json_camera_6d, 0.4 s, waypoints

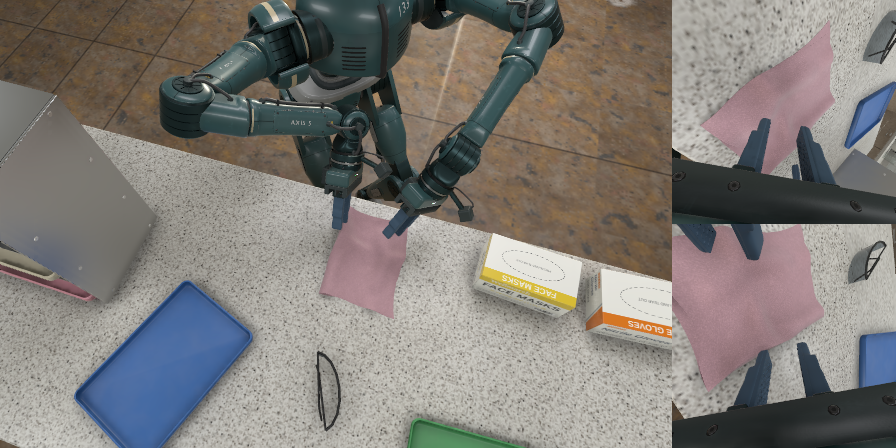R 9 -8 924, -9 91 41, -32 36 -87, 30. L 124 14 913, -51 68 53, -63 11 -76, 31. Camera 891, -1 -45 -89
{"right": {"position": [0.009, -0.008, 0.924], "rotation": [0.942, 0.213, -0.259, -0.322, 0.364, -0.874], "gripper": 0.030}, "left": {"position": [0.124, 0.014, 0.913], "rotation": [0.579, 0.725, -0.373, -0.635, 0.114, -0.764], "gripper": 0.031}}

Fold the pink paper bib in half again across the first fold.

{"right": {"position": [0.019, -0.009, 0.927], "rotation": [0.988, 0.135, -0.076, -0.122, 0.372, -0.920], "gripper": 0.030}, "left": {"position": [0.118, 0.015, 0.915], "rotation": [0.572, 0.730, -0.374, -0.625, 0.093, -0.775], "gripper": 0.031}}
